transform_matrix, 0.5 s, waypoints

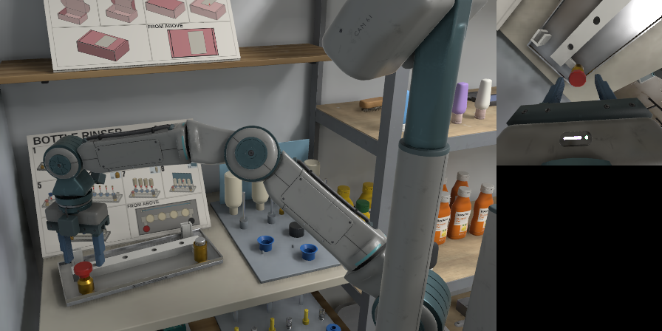R 435 525 90, 0 0 -100, -51 -86 0, 59. Base. Camera -457 497 633, 87 -33 -38, -35 -94 0
matrix: 0.862 -0.506 0.003 0.435 -0.506 -0.862 -0.003 0.525 0.004 0.001 -1.000 0.090; gripper: 0.059
base: 0.000 0.000 0.000

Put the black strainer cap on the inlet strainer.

matrix: 0.934 -0.357 0.002 0.465 -0.356 -0.934 -0.004 0.328 0.003 0.003 -1.000 0.113; gripper: 0.056
